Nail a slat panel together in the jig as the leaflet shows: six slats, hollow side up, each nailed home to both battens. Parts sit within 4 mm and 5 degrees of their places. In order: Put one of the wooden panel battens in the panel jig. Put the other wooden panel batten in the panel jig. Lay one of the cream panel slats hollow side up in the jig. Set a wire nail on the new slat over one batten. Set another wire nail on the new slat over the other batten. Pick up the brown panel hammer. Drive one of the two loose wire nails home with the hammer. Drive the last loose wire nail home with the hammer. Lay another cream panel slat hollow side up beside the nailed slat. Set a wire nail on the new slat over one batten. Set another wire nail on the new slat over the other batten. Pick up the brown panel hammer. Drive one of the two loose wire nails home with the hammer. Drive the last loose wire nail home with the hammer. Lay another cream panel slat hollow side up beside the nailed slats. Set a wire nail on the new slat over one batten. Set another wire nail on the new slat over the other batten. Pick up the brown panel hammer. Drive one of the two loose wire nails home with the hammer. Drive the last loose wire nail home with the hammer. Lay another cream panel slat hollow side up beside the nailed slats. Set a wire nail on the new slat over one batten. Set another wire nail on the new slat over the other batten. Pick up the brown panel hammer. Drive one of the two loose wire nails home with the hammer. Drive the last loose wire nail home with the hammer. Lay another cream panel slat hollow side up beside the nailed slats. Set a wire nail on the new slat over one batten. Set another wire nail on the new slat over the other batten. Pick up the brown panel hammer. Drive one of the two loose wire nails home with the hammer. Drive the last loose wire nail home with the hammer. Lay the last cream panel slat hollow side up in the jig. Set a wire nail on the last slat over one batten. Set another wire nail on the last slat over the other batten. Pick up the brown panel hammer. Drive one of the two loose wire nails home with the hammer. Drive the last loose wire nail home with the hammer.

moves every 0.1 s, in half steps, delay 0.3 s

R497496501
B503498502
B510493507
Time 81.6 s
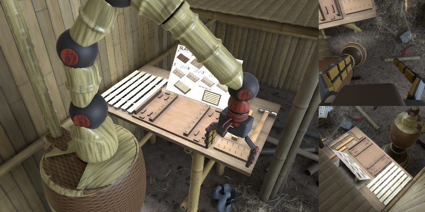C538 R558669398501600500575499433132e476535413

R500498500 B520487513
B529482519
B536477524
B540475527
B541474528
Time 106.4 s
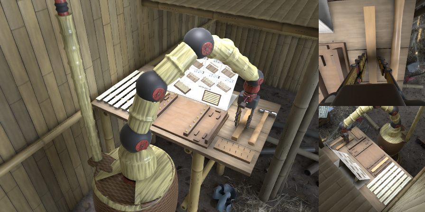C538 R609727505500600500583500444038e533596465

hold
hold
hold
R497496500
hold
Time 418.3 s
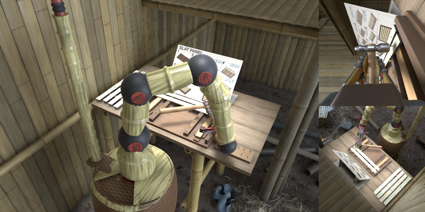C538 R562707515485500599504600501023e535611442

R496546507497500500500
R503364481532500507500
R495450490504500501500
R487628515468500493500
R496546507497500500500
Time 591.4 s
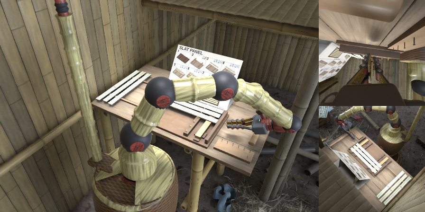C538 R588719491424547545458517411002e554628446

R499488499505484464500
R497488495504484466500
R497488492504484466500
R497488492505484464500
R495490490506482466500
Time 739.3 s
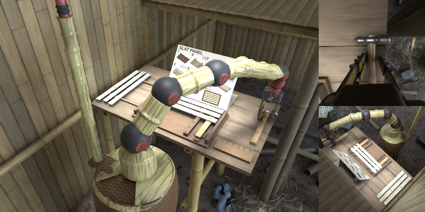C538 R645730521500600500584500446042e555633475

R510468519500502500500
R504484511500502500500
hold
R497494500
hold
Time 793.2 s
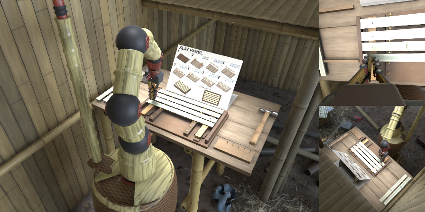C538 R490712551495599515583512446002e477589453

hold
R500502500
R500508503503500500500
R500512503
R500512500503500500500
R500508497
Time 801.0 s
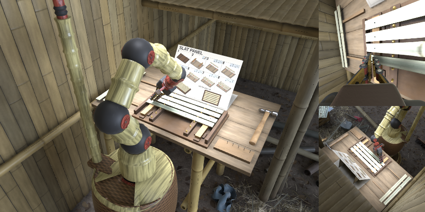C538 R492716550458581542568558455003e481598447

hold
hold
hold
R517492483499500499500
R535490467498500496500
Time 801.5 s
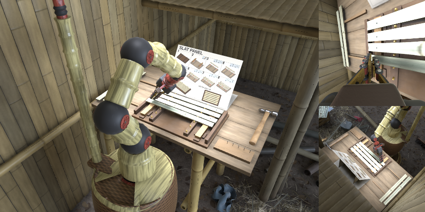C538 R492713550458581542568558456002e481597446

R558492447495500493500
R576500431494500489500
R586502424492500488500
R589502424491500486500
R589500424489500488500
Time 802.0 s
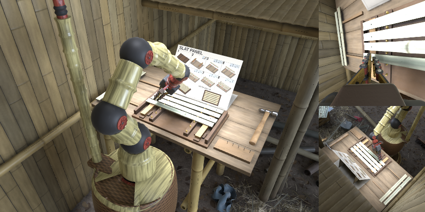C538 R499712544460582541569556455002e480596443

R589502421489500488500
R589502421491500486500
R589502421489500485500
R590502422489500485500
R589502424491500486500
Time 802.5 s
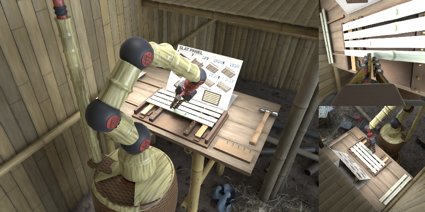C538 R522712525468588535574546452002e481594440

R589502424491500486500
R589500421491500486500
R589500421491500486500
R589500421489500485500
R589502424488500487500
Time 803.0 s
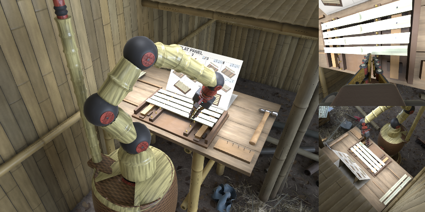C538 R545713505478593529579535449002e484593439

R586504427491500486500
R571512437492500488500
R552520453494500492500
R528528474495500493500
R511530491
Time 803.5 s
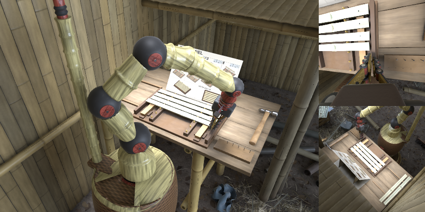C538 R566714486487596523581524447002e492593440

R499524499
R496516499
R497506500500500500500
R499500499
hold
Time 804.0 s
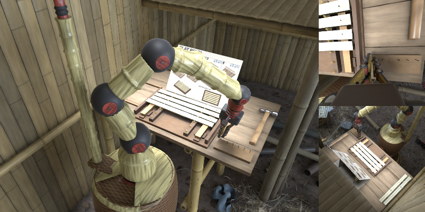C538 R576721478492598520583517446002e498596440

hold
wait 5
R496498502
hold
hold
hold
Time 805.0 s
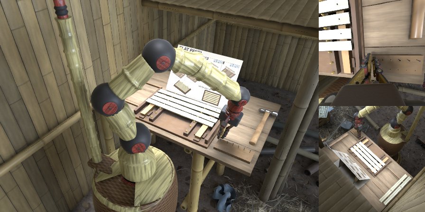C538 R576722478492598520583517446002e498596440

R499498499
R499500499
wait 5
R499496499
R499492499
R503492497
R505494494
R504498496
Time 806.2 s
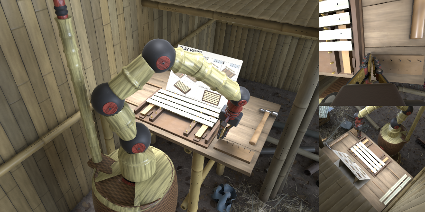C538 R576722479492598520583517446002e498596440

hold
hold
hold
hold
hold
hold
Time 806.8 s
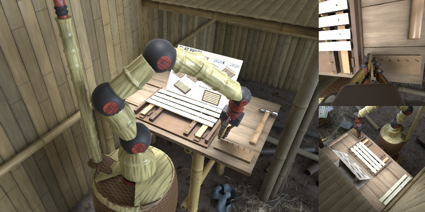C538 R577722478492598520583517446002e499596440

R503496497
R507496495
hold
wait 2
Re491524498
hold
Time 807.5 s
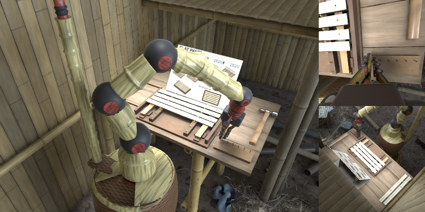C538 R578722477492598520583518446002e500596440

hold
R499498499
hold
hold
hold
hold
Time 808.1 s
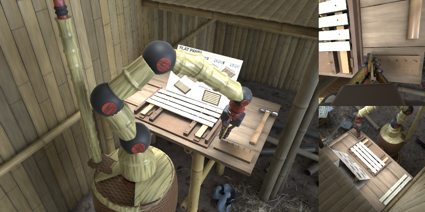C538 R578722477492598520582518446002e499597440

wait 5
R499500499
R499502499
R499502499
R499502499
hold
hold
hold
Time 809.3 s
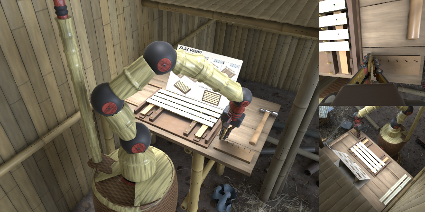C538 R578723477492598520583517446002e499598440

hold
hold
R497502500
R497504500
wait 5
R499502501
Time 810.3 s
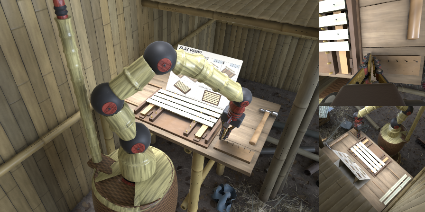C538 R578723477492598520583517446002e499598440

R500500503
R499500501
R496500496
hold
R496500496
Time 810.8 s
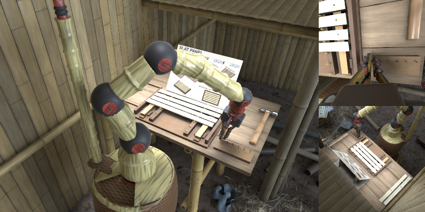C538 R578723478492598519582517446002e500598441

hold
hold
hold
hold
hold
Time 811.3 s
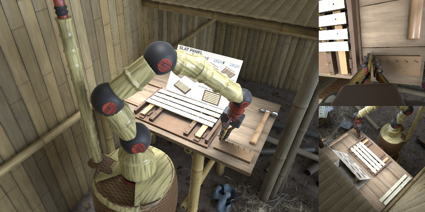C538 R578724477492598520583517446002e499598440

R497500500
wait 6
R499498499500500500514
R499498499500500500505
hold
Re493510499
hold
hold
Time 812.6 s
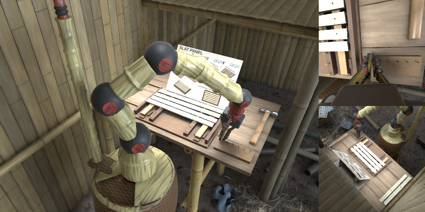C538 R578724477492598520583517446002e500598440

hold
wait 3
R497490500
R497482500
R499478499
R497482497
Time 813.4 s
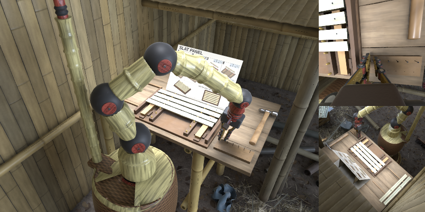C538 R578724477492598520583517446011e499599440

R499490499
hold
hold
hold
R497498497503500505500
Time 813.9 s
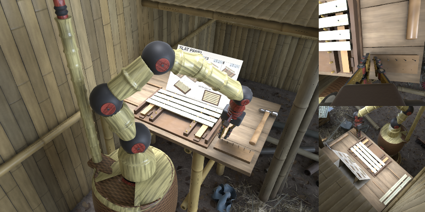C538 R578721477492598520583517446011e498598440

R497502497505500510500
R499508499504500511500
R499512499502500507500
R497514497
R497514497
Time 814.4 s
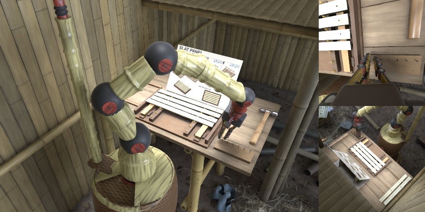C538 R578721477489597521582521447011e500598440

hold
R497502500
hold
hold
hold
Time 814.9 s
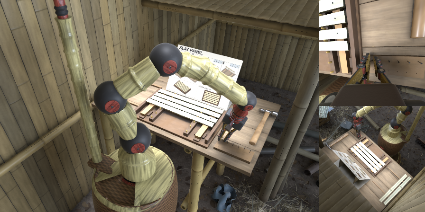C538 R578725477485596522581524447011e504600441

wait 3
R500496500500500500489
Re497506500
hold
R497496500
hold
hold
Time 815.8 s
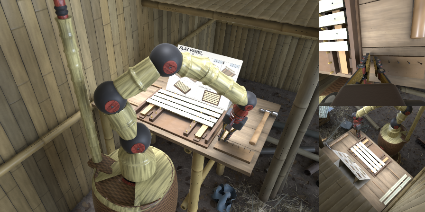C538 R578725477485597522581524447010e504600441

hold
hold
hold
hold
R499486499
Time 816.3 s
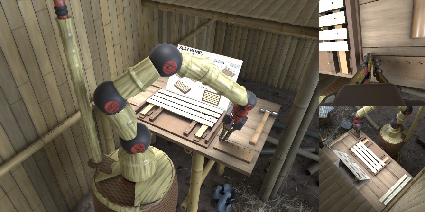C538 R578725477485597522581524447002e504600441

R499474499
R497460500
R495452503
R481436513
R462428528
R438450549499500499500
R421480566497500497500
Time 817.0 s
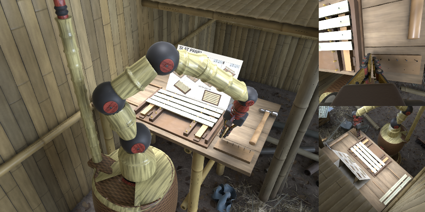C538 R578718477486597522581524447002e501598440

R411498574
R410498572501500499500
R411498571501500499500
R411498571499500499500
R411498574499498499500
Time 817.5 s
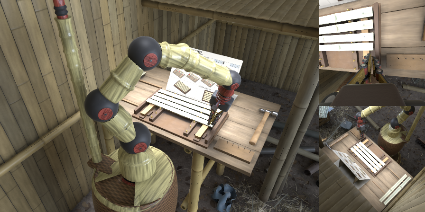C538 R562709491488597520582521446002e486593439

R411498574
R412498572501500499500
R412498572
R412498572500500500500
R412498572500500500500
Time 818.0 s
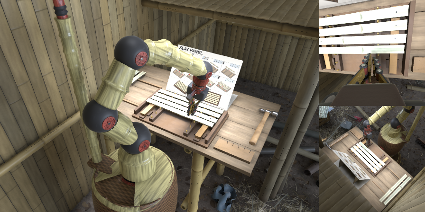C538 R541709508491598518583517446002e477591436

R414498573500500500500
R412498572500500500500
R412498572500500500500
R415498572501500499500
R419498567501500499500
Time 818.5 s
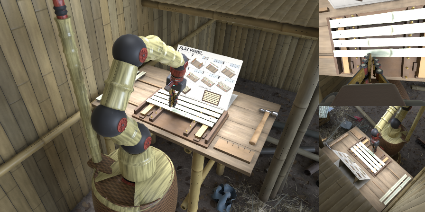C538 R515709530494598516583514446002e476590438

R426502560500498500500
R450512541
R476520521501500501500
R492514506
R499504499
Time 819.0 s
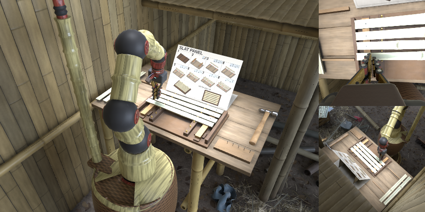C538 R495709547496599515583512445002e477590448

hold
hold
hold
hold
hold
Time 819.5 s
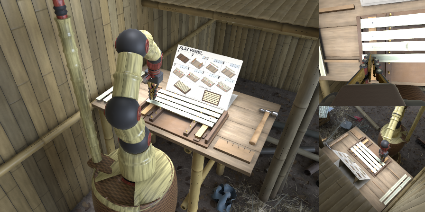C538 R490712551496599516583512446002e477591451

hold
hold
R503496497
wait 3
R501504499500500497500
R503512500
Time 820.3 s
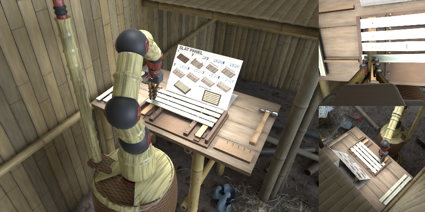C538 R490712551496599515583512446002e477591451

R501514501500500497500
R501516499
hold
hold
hold
hold
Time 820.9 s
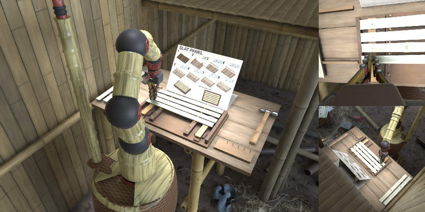C538 R490713552497599515583511446002e477592453

hold
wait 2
R499506492
R499498492
R498490493
R497484495
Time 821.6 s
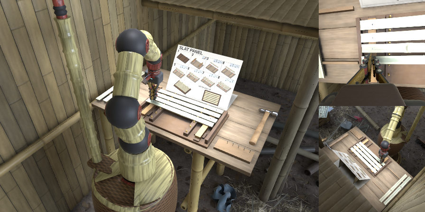C538 R491713552498599516583511446002e477592453

R500484497
hold
hold
hold
hold
